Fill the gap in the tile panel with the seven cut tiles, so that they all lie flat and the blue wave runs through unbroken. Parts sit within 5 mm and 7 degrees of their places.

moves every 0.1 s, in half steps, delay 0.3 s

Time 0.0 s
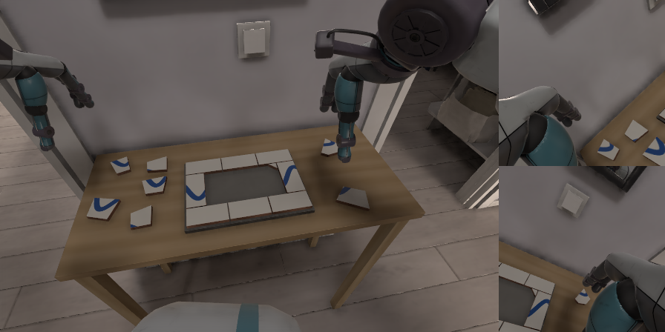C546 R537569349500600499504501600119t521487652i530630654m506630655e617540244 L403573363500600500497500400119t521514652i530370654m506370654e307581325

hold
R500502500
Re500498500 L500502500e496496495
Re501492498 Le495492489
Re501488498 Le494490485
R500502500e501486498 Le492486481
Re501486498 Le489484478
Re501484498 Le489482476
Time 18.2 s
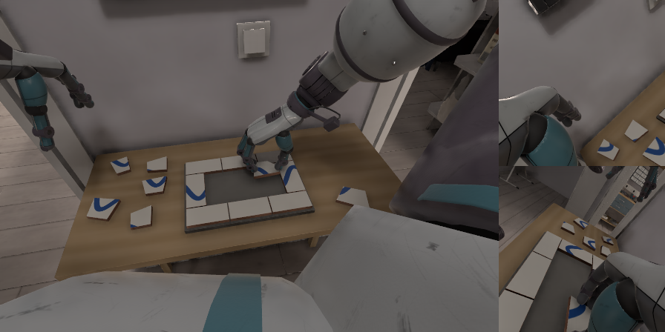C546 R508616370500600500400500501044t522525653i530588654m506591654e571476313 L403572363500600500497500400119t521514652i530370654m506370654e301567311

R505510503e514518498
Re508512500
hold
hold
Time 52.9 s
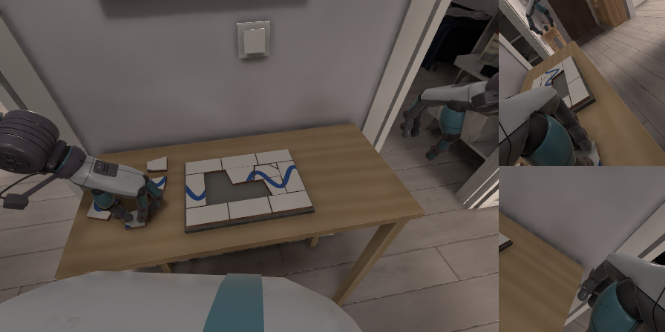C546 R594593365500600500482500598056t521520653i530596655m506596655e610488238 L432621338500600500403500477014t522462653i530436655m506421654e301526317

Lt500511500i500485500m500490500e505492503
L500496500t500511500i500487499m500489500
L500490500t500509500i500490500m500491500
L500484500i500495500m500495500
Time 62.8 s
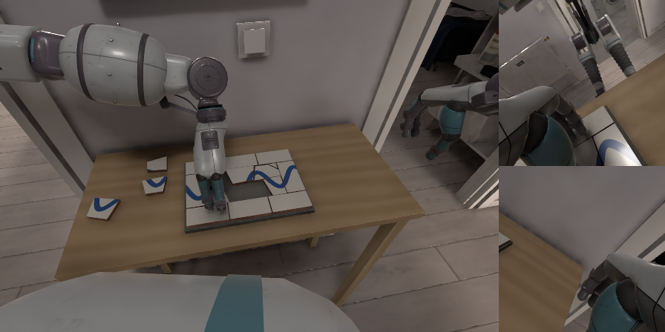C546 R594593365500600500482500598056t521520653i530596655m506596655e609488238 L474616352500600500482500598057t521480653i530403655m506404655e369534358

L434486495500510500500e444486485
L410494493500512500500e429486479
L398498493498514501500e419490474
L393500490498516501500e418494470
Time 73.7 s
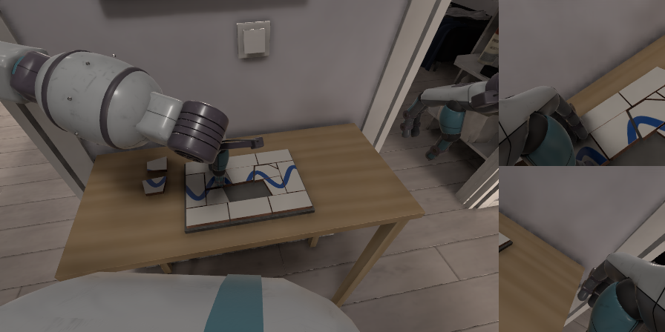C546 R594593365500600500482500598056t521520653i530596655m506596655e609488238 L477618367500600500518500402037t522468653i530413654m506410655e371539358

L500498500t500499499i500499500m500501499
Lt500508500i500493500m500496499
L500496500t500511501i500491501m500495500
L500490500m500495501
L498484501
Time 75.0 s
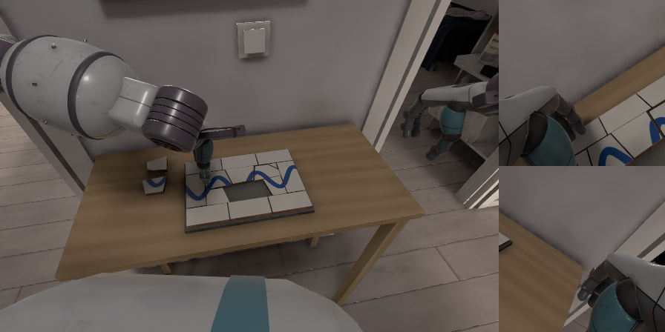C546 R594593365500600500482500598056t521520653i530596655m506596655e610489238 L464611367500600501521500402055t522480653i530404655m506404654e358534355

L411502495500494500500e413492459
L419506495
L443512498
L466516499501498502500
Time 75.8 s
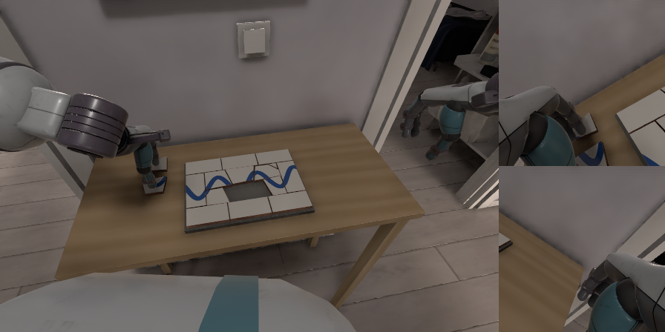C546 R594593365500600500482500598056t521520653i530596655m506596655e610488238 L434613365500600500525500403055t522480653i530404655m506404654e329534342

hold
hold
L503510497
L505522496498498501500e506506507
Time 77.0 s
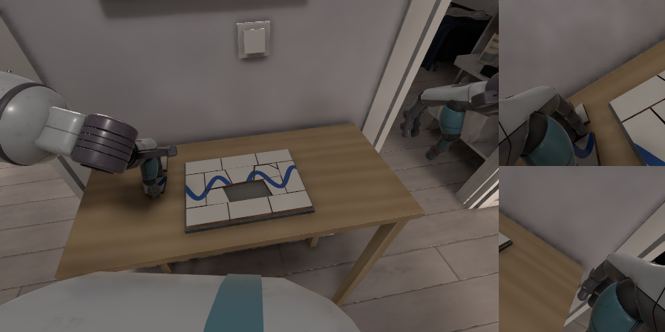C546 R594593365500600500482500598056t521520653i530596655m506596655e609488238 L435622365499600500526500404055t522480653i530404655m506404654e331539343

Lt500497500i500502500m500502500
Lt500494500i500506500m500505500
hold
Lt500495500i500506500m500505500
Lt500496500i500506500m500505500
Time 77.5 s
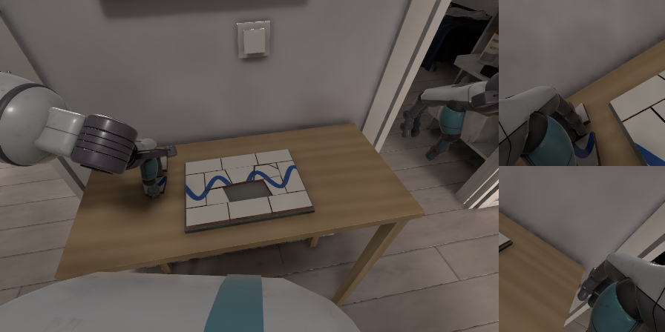C546 R594593365500600500482500598056t521520653i530596655m506596655e609488238 L435622365499600500526500404050t522477653i530407655m506406654e331539343

Lt500496500i500501500m500505500
Lt500498499i500502499m500500499
Lt500494499i500504499m500501500
Lm500501499
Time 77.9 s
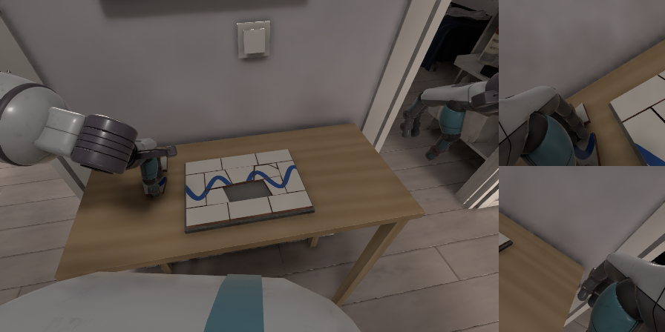C546 R594593365500600500482500598056t521520653i530596655m506596655e609488238 L435622365499600500526500404041t522473654i530412655m506412655e331539343

Lt500495499i500505499
hold
Lt500495499i500504499m500502500
Li500503500
Lt500496500i500503500m500502500
L500502500t500495499i500503500
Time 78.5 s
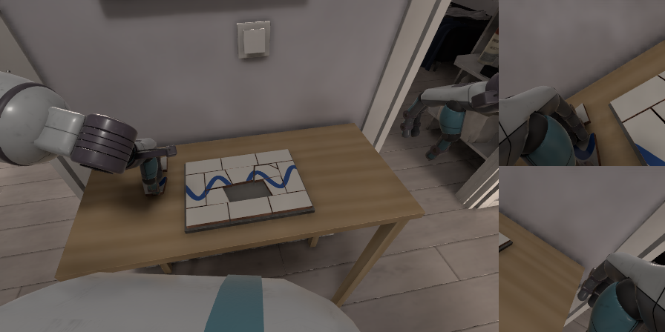C546 R594593365500600500482500598056t521520653i530596655m506596655e609488238 L435622365499600500526500404032t522467652i530417654m506413654e331539343

L500500500t500494499i500504500m500503500
Lt501493498i500504499m500503499
Lt501492498i500505499
L500498500
Lt501490498i500506499m500504499
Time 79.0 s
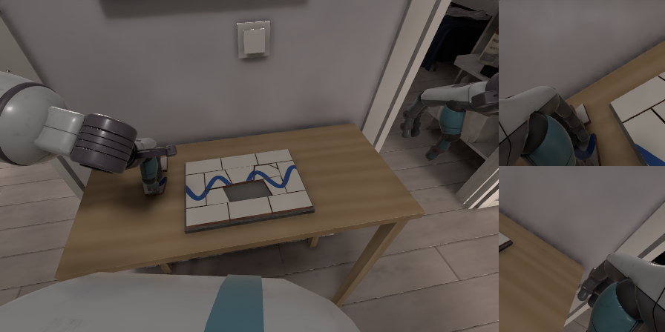C546 R594593365500600500482500598056t521520653i530596655m506596655e609488238 L435622365499600500526500404031t522467653i530418654m506414655e331539343

L500498500i500506498
hold
L500498500
hold
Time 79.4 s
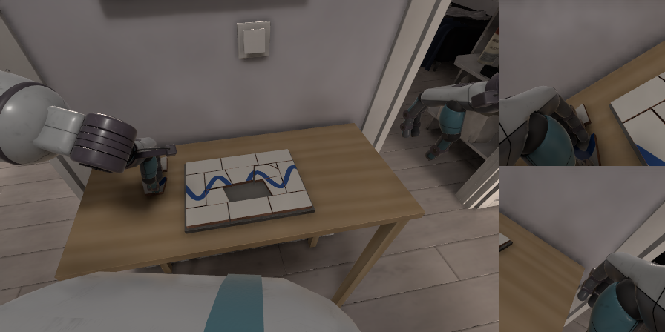C546 R594593365500600500482500598056t521520653i530596655m506596655e609488238 L435621365499600500526500404031t521467653i530418654m506414654e331539343

L500498500
L500488500
L502476499e498482501
L508464498e501472504
L518458497e511474509
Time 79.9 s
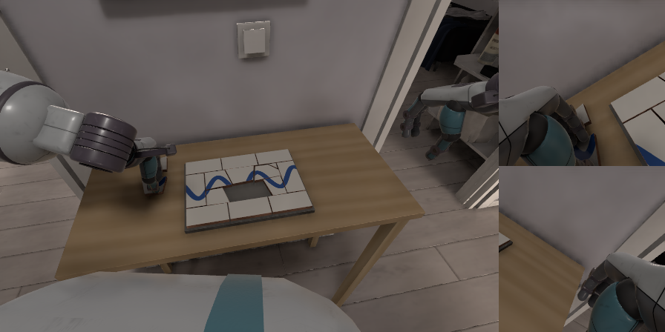C546 R594593365500600500482500598056t521520653i530596655m506596655e609488238 L435621365499600500526500404031t521467653i530418654m506414654e331538343

L540466494500500500500e538486522
L564478491e569494536
L586490489e588502545
L597496488e603508545
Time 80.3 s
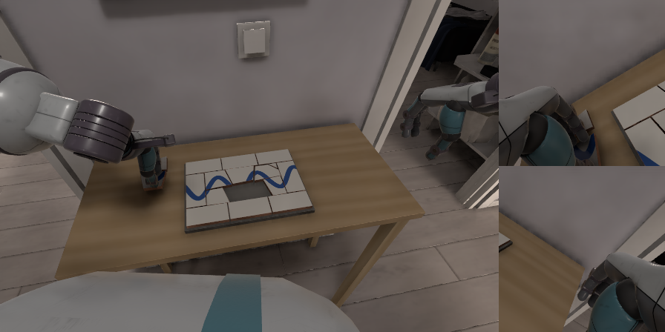C546 R594593365500600500482500598056t521520653i530596655m506596655e609488238 L438613364500600500526500404031t521467653i530418654m506414654e334534345

L602500484e612510542
L602500484e613510535
L600500485e610514528
L600500485e613486523
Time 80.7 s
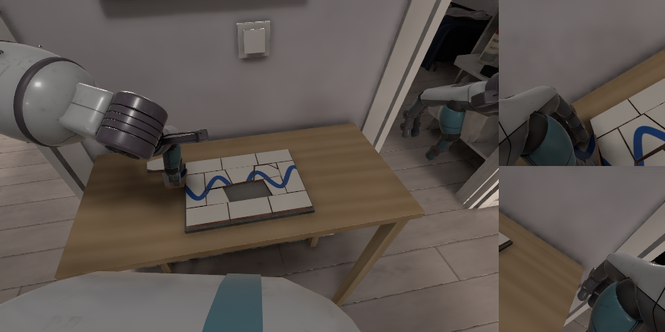C546 R594593365500600500482500598056t521520653i530596655m506596655e609488239 L457611361500600500526500404031t521467653i530418654m506414654e356535355

L594504487e607470516
L585504490502498499500e593486510
L560510493e568502505
L536514494
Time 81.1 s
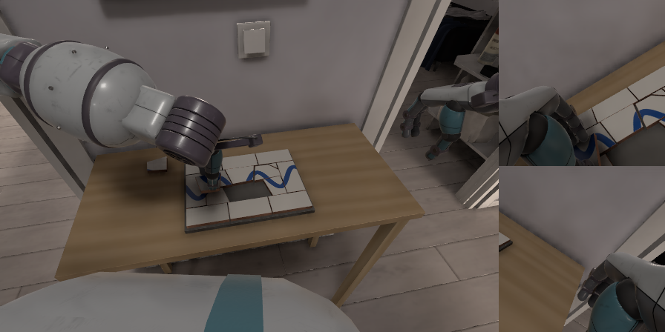C546 R594593365500600500482500598056t521520653i530596655m506596655e609488239 L479611358499600500526500404031t521467653i530418654m506414654e381533360

L514512498
L504510499
hold
hold
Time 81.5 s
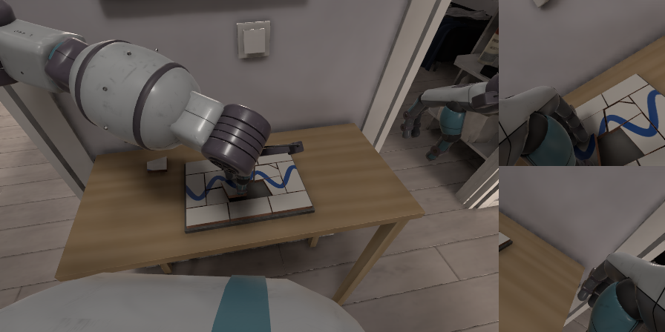C546 R594593365500600500482500598056t521520653i530596655m506596655e609488238 L491614356499600500527500404031t521467653i530418654m506414654e391534361

hold
L500500500
L500502500500498500500
L501504502
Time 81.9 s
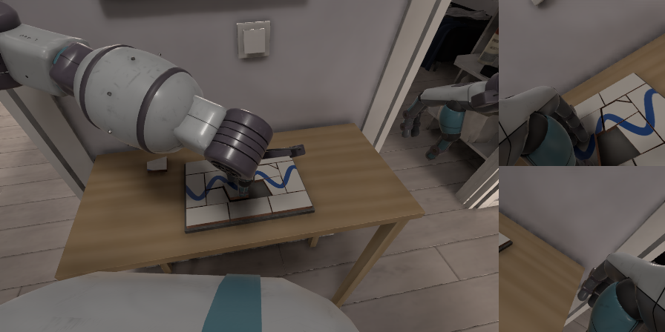C546 R594593365500600500482500598056t521520653i530596655m506596655e609488238 L491615356500600500527500404031t521467653i530418654m506414654e391535361

hold
L500504500500498500500
L500508500
L500512500
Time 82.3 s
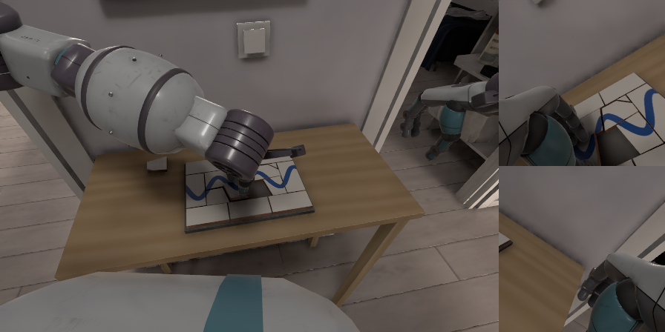C546 R594593365500600500482500598056t521520653i530596655m506596655e609488238 L491615357500600500528500404031t521467653i530418654m506414654e392535361

L498510499
L498506499
hold
hold
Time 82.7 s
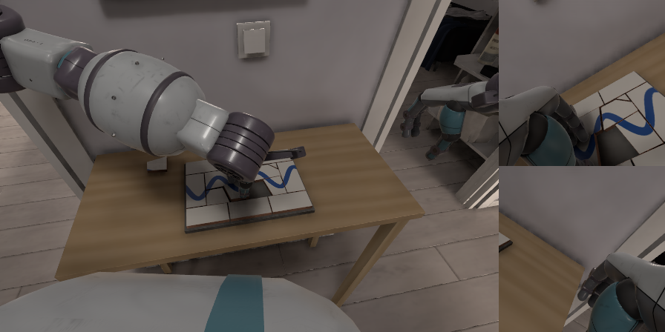C546 R594593365500600500482500598056t521520653i530596655m506596655e609488238 L491617357500600500529500404031t521467653i530418654m506414654e392537361

hold
Lt501492498i500503499m500502499
Lt501501500i500496501m500497500
L498498501t500511501i500488501m500491500
L498496501t500515501i500486501m500490500
L500490500i500489500
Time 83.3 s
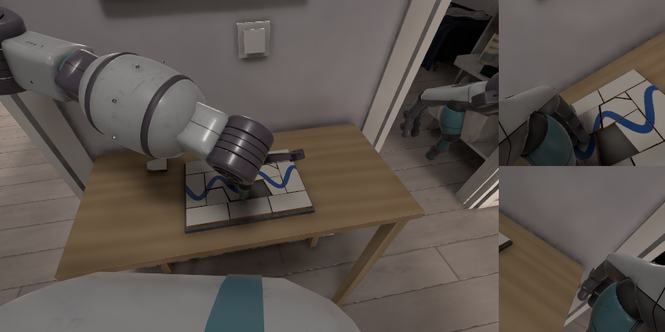C546 R594593365500600500482500598056t521520653i530596655m506596655e609488238 L491618356500600500529500404031t521466652i530417654m506413654e392537361

L500484500500502500500
L494476502500506500500
L485472506500512500500e468474499
L465478517500528500500e436462496
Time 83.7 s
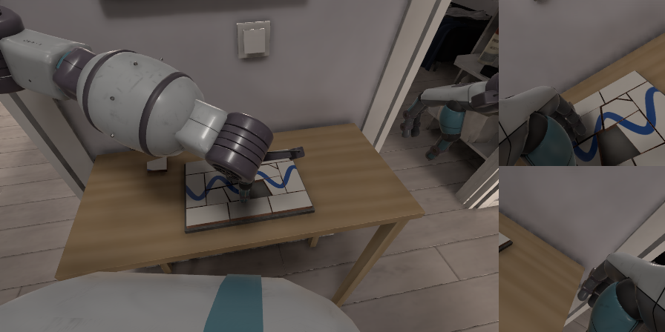C546 R594593365500600500482500598056t521520653i530596655m506596655e609488238 L490616357500600500528500404057t521481653i530403655m506403654e391536361

L443486525498544499500e390460489
L422494531498558499500e351468475
L411496539499568498500e329472459
L407500538499572498500e325478443
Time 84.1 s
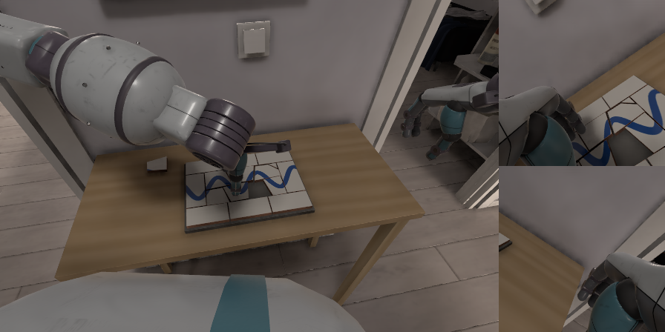C546 R594593365500600500482500598056t521520653i530596655m506596655e610489238 L483611360499600500508500400058t521481653i530403655m506403654e377529360

L409500537499572498500e334478432
L409500537498570499500e351476425
L413500538497568497500e376472426
Re498500501 L425500535499558496500e410464437
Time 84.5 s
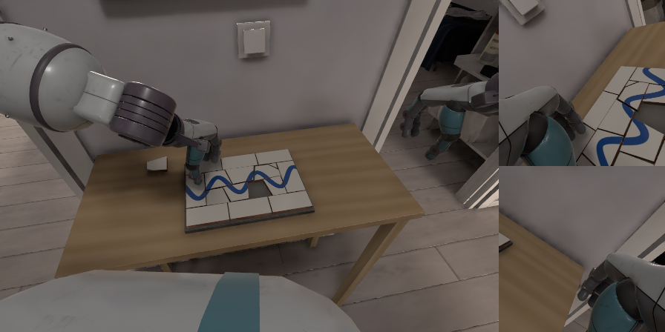C546 R594593365500600500482500598056t521520653i530596655m506596655e610488238 L464611368499600501457500410058t521481653i530403655m506403654e342523349

L434500530497550497500e447452453
L441498528498546499500e466446464
L447500526499540498500e479454473
L452502522499536498500e481478478
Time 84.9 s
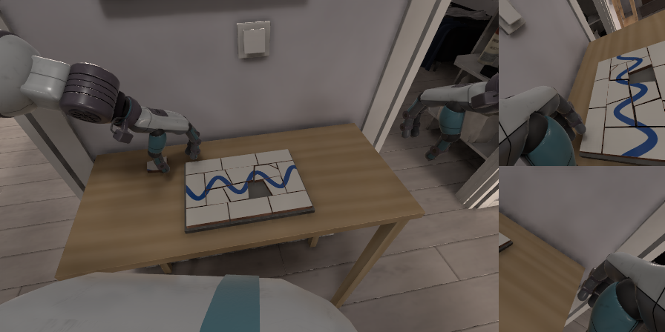C546 R594593365500600500482500598056t521520653i530596655m506596655e610488238 L447611375499600500421499438058t521481653i530403655m506403654e323515336

L455502524498534499500e472520481
L458504521498532501500e463554482
Re499502498 L465512517498526501500e468564484
L476516511498518501500
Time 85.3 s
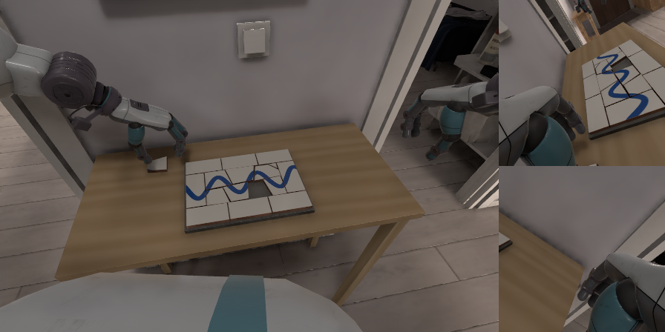C546 R594593365500600500482500598056t521520653i530596655m506596655e610488238 L437611380500600501407500463058t521481653i530403655m506403654e317511331

L490512507500510500500
L496512501
hold
hold
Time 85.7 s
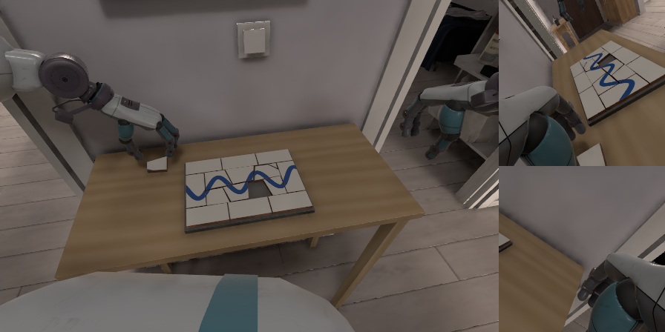C546 R594593365500600500482500598056t521520653i530596655m506596655e609488238 L431613383500600500403500478058t521481653i530403655m506403654e312521329

L498510499
L496522499500498500500
L496530499
L496530499
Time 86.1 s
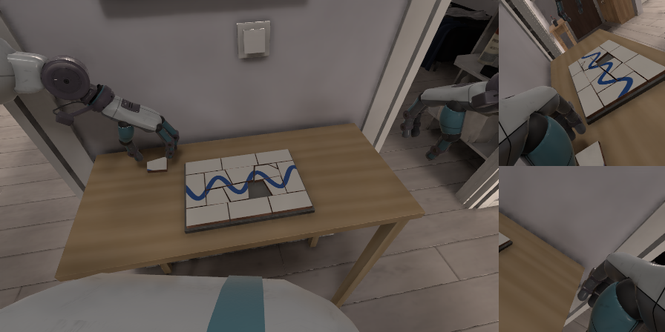C546 R594593365500600500482500598056t521520653i530596655m506596655e609488238 L431615383500600500403500478058t521481653i530403655m506403654e312522329

L498526501
L500516500e503504503
L502508499e503500503
Le500498500
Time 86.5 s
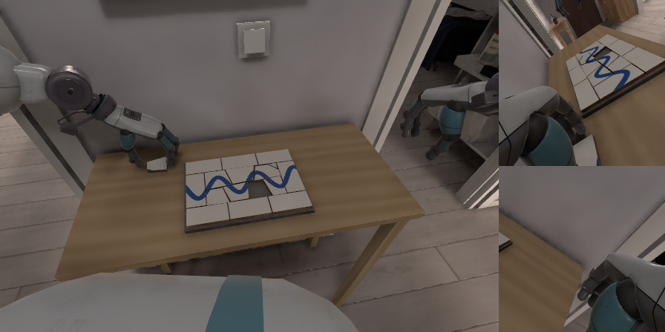C546 R594593365500600500482500598056t521520653i530596655m506596655e609489238 L430621383500600500403500477058t521481653i530403655m506403654e312525329

hold
hold
hold
hold
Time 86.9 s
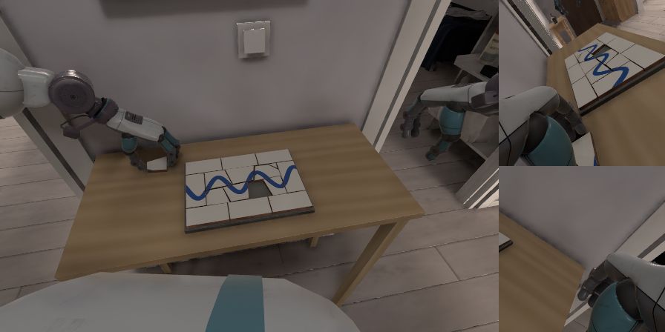C546 R594592365500600500482500598056t521520653i530596655m506596655e610488239 L430622383500600500403500477058t521481653i530403655m506403654e313525330

L500498500
L500498500
hold
hold
Lt500496500i500502500m500502500
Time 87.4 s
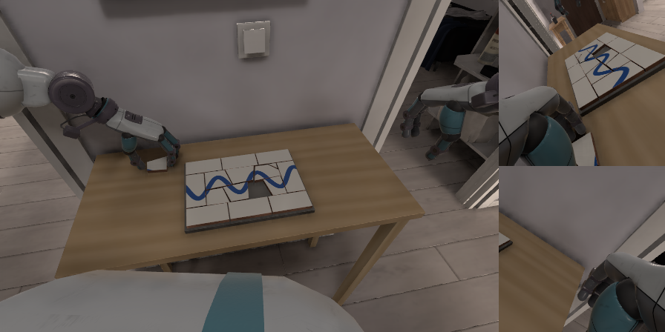C546 R594593365500600500482500598056t521520653i530596655m506596655e610488239 L430622383500600500403500477058t521481653i530403655m506403654e313525330

Lt500493500i500505500m500505500
hold
Lt500495500i500505500m500505500
Lt500496500i500505500m500505500
Lt500496500i500505500m500505500
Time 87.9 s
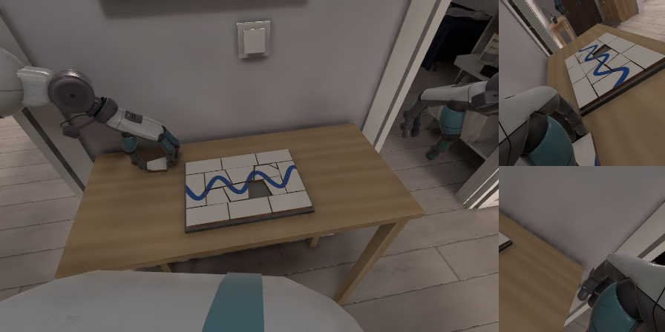C546 R594593365500600500482500598056t521520653i530596655m506596655e610488239 L430622383500600500403500477049t521476653i530407655m506407654e313525330

Lt500500499i500501500m501500500
Lt500495499i500502500m500501500
Lt500492498i500504499m500503499
Lt500494499
Lt500495499
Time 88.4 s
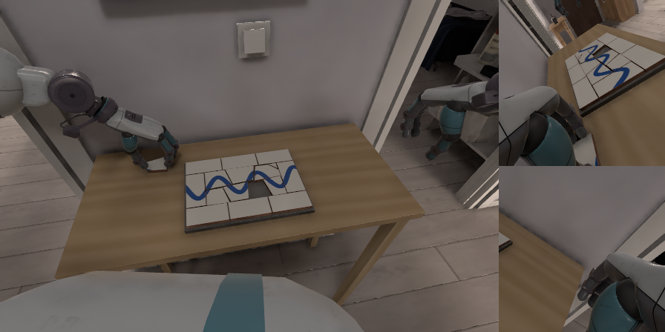C546 R594593365500600500482500598056t521520653i530596655m506596655e610488239 L430622383500600500403500477043t522473653i530411655m506410654e313525330

Lt500496500i500503500
Lt500495500i500503500
L498502501t501494500m500503500
Lt501494499i500503500
L500502500t501493498i500504499m500504499
L500500500t501492498
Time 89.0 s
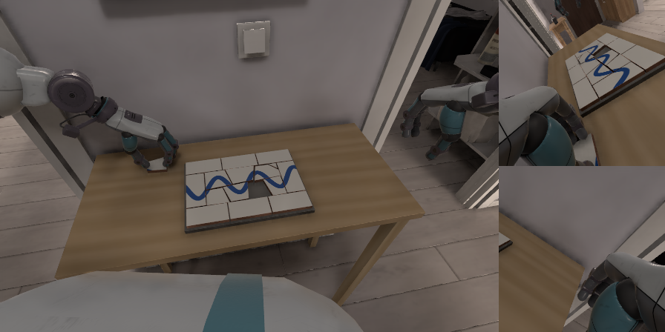C546 R594593365500600500482500598056t521520653i530596655m506596655e610488239 L430622383500600500403500477035t522468653i530415654m506411654e313525329

Lt501491498i500505499
L500498500t501490498m500504499
L500496500
hold
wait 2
